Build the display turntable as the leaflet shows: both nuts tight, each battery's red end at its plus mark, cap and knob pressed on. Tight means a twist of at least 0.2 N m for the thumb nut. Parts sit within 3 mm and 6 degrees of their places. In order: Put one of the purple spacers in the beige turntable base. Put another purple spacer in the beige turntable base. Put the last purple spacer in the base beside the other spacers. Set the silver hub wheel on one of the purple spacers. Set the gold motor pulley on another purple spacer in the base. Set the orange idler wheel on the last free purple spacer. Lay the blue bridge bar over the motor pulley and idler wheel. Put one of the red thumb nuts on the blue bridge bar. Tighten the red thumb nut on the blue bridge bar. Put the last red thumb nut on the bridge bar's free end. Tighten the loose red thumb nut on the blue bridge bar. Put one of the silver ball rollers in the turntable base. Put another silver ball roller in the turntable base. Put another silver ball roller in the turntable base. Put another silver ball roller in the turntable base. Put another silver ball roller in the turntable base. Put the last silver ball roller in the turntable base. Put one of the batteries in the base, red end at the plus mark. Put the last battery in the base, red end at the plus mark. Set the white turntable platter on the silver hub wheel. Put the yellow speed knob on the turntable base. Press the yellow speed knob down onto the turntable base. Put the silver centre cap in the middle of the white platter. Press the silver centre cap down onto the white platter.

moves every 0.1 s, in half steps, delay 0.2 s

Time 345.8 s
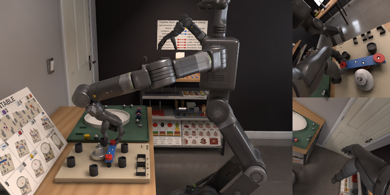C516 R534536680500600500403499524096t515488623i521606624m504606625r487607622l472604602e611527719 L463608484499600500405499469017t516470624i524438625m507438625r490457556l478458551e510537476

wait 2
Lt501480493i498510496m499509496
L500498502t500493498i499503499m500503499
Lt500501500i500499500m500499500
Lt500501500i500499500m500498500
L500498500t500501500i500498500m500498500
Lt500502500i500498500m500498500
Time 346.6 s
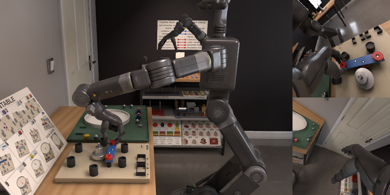C516 R534536680500600500403499524096t515488623i521606624m504606625r487607622l472604602e611527719 L463608484499600499404499472020t516472624i524437625m506437625r490457556l478458551e510536476

Lt500505500i500494500m500494500r500501501l500501501
Lt499509500i500491500m500490500r500501502
Lt499506500r500502506l501502505
Lr500501504l501501503
Lr500503504l501501506
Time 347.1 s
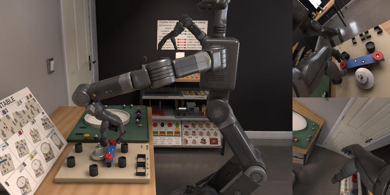C516 R534536680500600500403499524096t515488623i521606624m504606625r487607622l472604602e611527719 L463608484499600499404499472038t515480624i524427625m506427625r490459559l478459553e510536476

Lr500502503
Lr500501503l500501504
hold
Lr500499501
Lr500499501
L500498502500498500500r500499501
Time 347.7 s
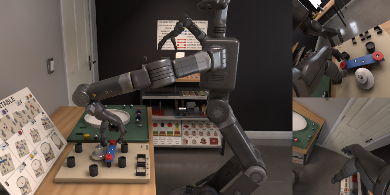C516 R534536680500600500403499524096t515488623i521606624m504606625r487607622l472604602e611527719 L463608484499600499404499472040t515481624i524426625m506426625r490460565l479461560e510536476

L500498502500486500500r500499501
L500498502500472500500r500500501
L502496500500456500500
L500496500500442500500e518496478
Re500498500 L502496500500436500500
L502498500502436500500
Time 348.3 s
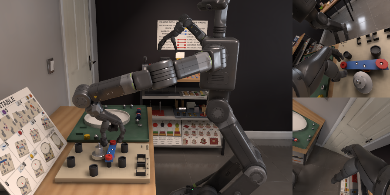C516 R534536680500600500403499524096t515488623i521606624m504606625r487607622l472604602e611528719 L463607484499600498417498444040t515481624i524426625m506426625r490460566l479461560e513537473

L500496500502434502500
L500502500500434500500
L500496500500436500500
L500496500500436502500
L502498500500436502500
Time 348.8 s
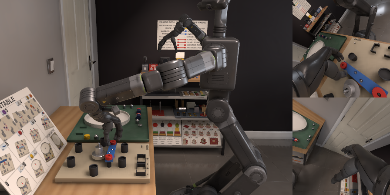C516 R534536680500600500403499524096t515488623i521606624m504606625r487607622l472604602e611527719 L463607483501600498462499408040t515481624i524426625m506426625r490460566l479461560e522535465

L502498500500434500500
L500498500500436500500
L500498502500436502500
L500498502500434502500
L500496500500434500500
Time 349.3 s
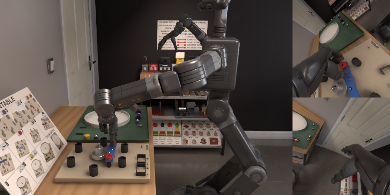C516 R534536680500600500403499524096t515488623i521606624m504606625r487607622l472604602e611527719 L464607483501600498519498402040t515481624i524426625m506426625r490460566l479461560e536533456

L498498500500436500500
L498498502500436502500
L500500502500434502500
L500498500500434500500
L500498500500438500500
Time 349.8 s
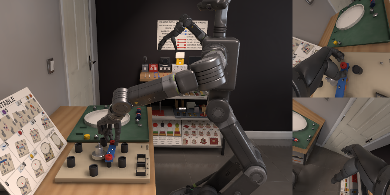C516 R534536680500600500403499524096t515488623i521606624m504606625r487607622l472604602e611527719 L464607483501600499570498429040t515481624i524426625m506426625r490460566l479461560e549531451

L498498502500440500500
L498500502502440500500
L498498502502440500500
L500500500500440500500
L498498500498436500500
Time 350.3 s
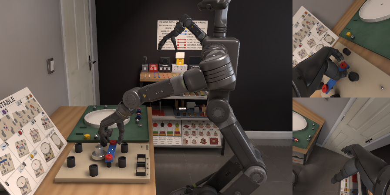C516 R534536680499600500403499524096t515488623i521606624m504606625r487607622l472604602e611527719 L465607483502600501597498476040t515481624i524426625m506426625r490460566l479461560e554529449

L496498501498434500500
L496498501500434500500
L496500501500434500500
L498500500500434500500
L498500500500434500500
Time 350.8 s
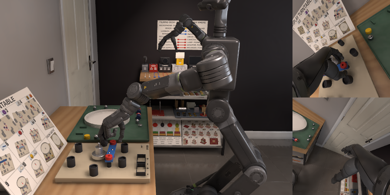C516 R534536680499600500403499524096t515488623i521606624m504606625r487607622l472604602e611527719 L465607483501600501594498533040t515481624i524426625m506426625r490460566l479461560e550531450

L498500502500434500500
L498500502498436498500e445508522
Re498500500 L498500502498434498500
L498500502500434500500e444504527
L500502500500434500500
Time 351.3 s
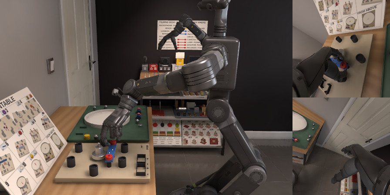C516 R534536680499600501403499524096t515488623i521606624m504606625r487607622l472604602e612526718 L464607484500600501560499580040t515481624i524426625m506426625r490460566l479461560e537534455

L498496500500434500500
L500502502500436498500
L500500500500436498500
L500498500500436498500e459506530
L500498502500434500500
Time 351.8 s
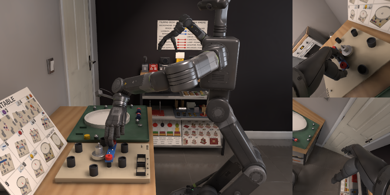C516 R534536680500600500403499524096t515488623i521606624m504606625r487607622l472604602e612526718 L464607484499600501506499600040t515481624i524426625m506426625r490460566l479461560e525536463

L498498502500436500500
L498498502500436500500
L500498500500436500500
L500498500500436500500
L500500500500436500500e478504522
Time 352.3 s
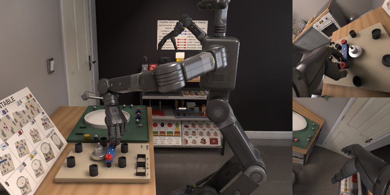C516 R534536680499600500403499524096t515488623i521606624m504606625r487607622l472604602e612527719 L464607484498600501449499586040t515481624i524426625m506426625r490460566l479461560e517539470

L500500502500442498500
L500500500500456500500
L500500500500474500500
hold
hold
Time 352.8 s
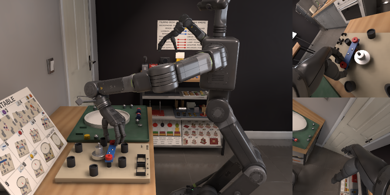C516 R534536680500600500403499524096t515488623i521606624m504606625r487607622l472604602e611527719 L464607484498600500417499556040t515481624i524426625m506426625r490460566l479461560e513540474

L502500500
L502500500500500500500t500495500i500505500m500505500
hold
Li500505500m500505500
Lt500496500i500505500m500505500
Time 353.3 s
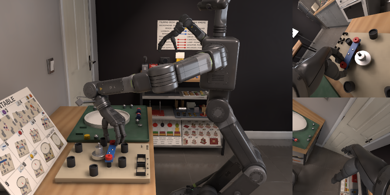C516 R534536680500600500403499524096t515488623i521606624m504606625r487607622l472604602e611527719 L464608484499600500416499555032t515477624i524430625m506429625r490460566l479461560e513540474

Li500505500m500505500
Lt500496500i500505500m500505500
Lt500496500i500505500m500505500
Lt500496500i499500500m500505500
Lt500499500i499501500m500501500
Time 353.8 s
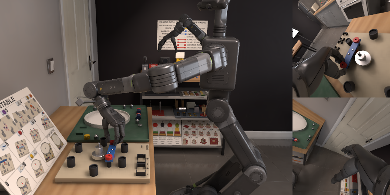C516 R534536680500600500403499524096t515488623i521606624m504606625r487607622l472604602e611527719 L464608484499600500417499555020t515472624i524437626m506437625r490460566l479461560e513540474

Lt501490497i499506498m500504498r500500499l500499499
Lt502481494i499511497m499508496r500500497l501500497
Lt501483495l501500497
Lt501483495i498510497m500509497r500500497l501500497
Li498510497r500500497l501500497
Lt502482495r500500497
Lt502482494m499509496r500500497l500500498
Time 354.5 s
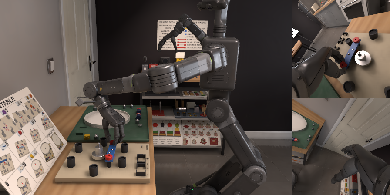C516 R534536680500600500403499524096t515488623i521606624m504606625r487607622l472604602e611527719 L464608484499600500417499555018t515470624i524438625m506438625r490460562l479461556e513540474

hold
Lr500499497l500499498
hold
L500498500500502500500
L500498500500508500500r499499499l500499499
L500496500500516500500
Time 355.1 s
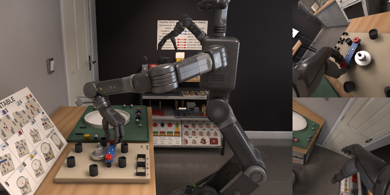C516 R534536680500600500403499524096t515488623i521606624m504606625r487607622l472604602e611527719 L464608484499600500417499555017t515470624i524438625m506438625r491460557l479460552e513540474

L500498500500528500500
L498498500500536500500t500482494r500498499l500499499
L500498500500538502500
L500498500500538502500
L498498500500540500500
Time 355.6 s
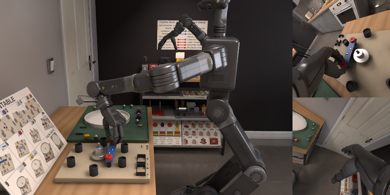C516 R534536680500600500403499524096t515488623i521606624m504606625r487607622l472604602e611527719 L464608484499600500431499572017t515470624i524437626m505438625r490458556l478458551e515539472

L498498500500540500500
L498500500500540500500
L498500500500540500500t501481494i498511496
L498500500500538500500
L498500500500538500500t502479493i498513496m500510495
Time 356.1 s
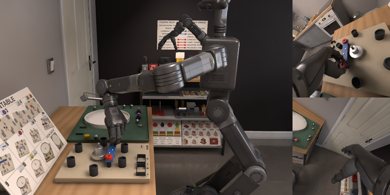C516 R534536680499600500403499524096t515488623i521606624m504606625r487607622l472604602e611527719 L464608484499600501460499592017t515470624i524438625m505438625r490457556l478458551e518538468

L500500500500540500500i498512496e517488483
Re498502500 L500500500500540500500t502476492i498513496m500512495
L498500500502540500500m500511495
L498500500502538500500
L498500500500538500500m500512495
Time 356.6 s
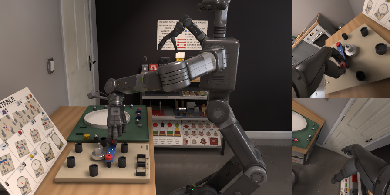C516 R534536680500600500403499524096t515488623i521606624m504606625r487607622l472604602e611527719 L464608484499600501495499600017t515470624i524438625m506438625r490457556l478458551e523535464

L498498500500540500500
L498498500500540500500
L500498500500538500500
L500498500500538500500
L498498500500540500500
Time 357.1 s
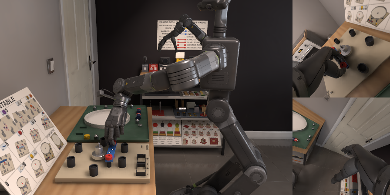C516 R534536680500600500403499524096t515488623i521606624m504606625r487607622l472604602e611527719 L464608484500600501530499595017t514470624i524439625m506438625r490457556l478458551e530534459

L498500500500540500500t504476491m500511495
L498500500500538500500
L498500500500538500500
L498500500500540500500
L498500500502540500500
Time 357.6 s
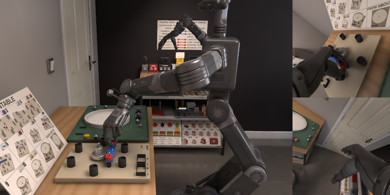C516 R535536680499600500403499524096t515488623i521606624m504606625r487607622l472604602e611527719 L465608484501600501561499579017t515470624i524439625m506439625r490457556l478458551e538533455

L500500500502538500500
L500498500500538502500
L500498500500540502500
L498498500500540500500
L498498500500538500500
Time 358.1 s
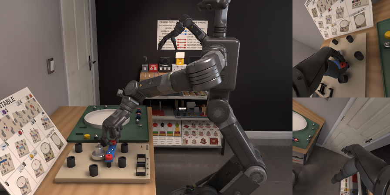C516 R534536680499600500403499524096t515488623i521606624m504606625r487607622l472604602e611527719 L465608483501600501585499553017t516470624i524438626m506439625r490457556l478458551e546532451

L498500500500538500500
L498500502500540500500
L498500502500540500500
L498500502500538500500
L498500502500538500500
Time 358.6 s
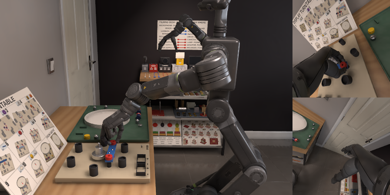C516 R534536680499600500403499524096t515488623i521606624m504606625r487607622l472604602e611527719 L465608483501600500598499520017t516470624i524438626m506439625r490457556l478458551e552530450

L498500502500540500500
L498500502500540500500
L498500502500540500500t501476491i497514495
L498500502500540500500
L498500502500540500500
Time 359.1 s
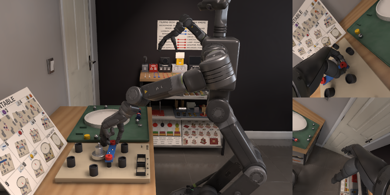C516 R534536680499600500403499524096t515488623i521606624m504606625r487607622l472604602e611527719 L465608483501600500599499485017t516470624i524438626m506439625r490457556l478458551e554529449

L498500502500540498500t502479493i498510496m500510496
L498500502500540498500t502483495i499508497m500509497
L498500502500540500500
L498500502500540500500
L498500502500540498500t502479493i498509497
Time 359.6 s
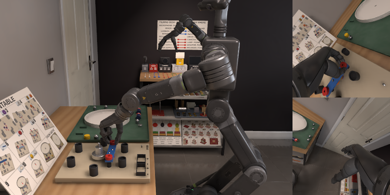C516 R534536680499600500403499524096t515488623i521606624m504606625r487607622l472604602e611527719 L464608483501600500588499452015t515469624i524440625m506439625r490457556l478458551e552530450

L498500502500540498500t502477492i498510497m499510496
L500500502500540500500t501480493i498509497m499509496
L500500502500540500500t502477492i498511496m500510495
L500500502500540500500t501476491m500511495
L500500500500540498500
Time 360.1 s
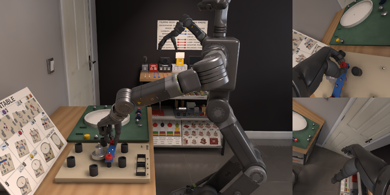C516 R534536680499600500403499524096t515488623i521606624m504606625r487607622l472604602e611527719 L464608483501600500565499424014t516469624i524440625m505440625r490457556l478458551e547531451

L500500502498540498500
L500500502498538500500t501476491i497512496
L500500500500532500500
L498500500500522498500
L498498500500512498500
